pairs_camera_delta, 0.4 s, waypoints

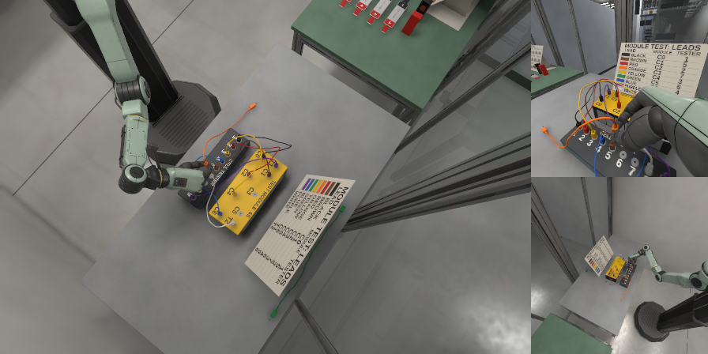R -218 -40 1144, 25 -34 91, 91 39 -10, 0, tips 20 47 148, 22 72 151, 9 55 75, -14 52 67. Base. Camera 1289, 0 -22 -98

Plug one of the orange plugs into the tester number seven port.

position x=-17 y=+52 z=+41 rotation rx=-0.6 ry=-0.3 rz=+0.4 thumb thumb_x=+4 thumb_y=+35 thumb_z=-17 index index_x=+6 index_y=-38 index_z=-19 middle middle_x=+0 middle_y=-1 middle_z=+0 ring ring_x=+0 ring_y=+0 ring_z=+0 | base forward=-1 left=+0 turn_left=+0.1
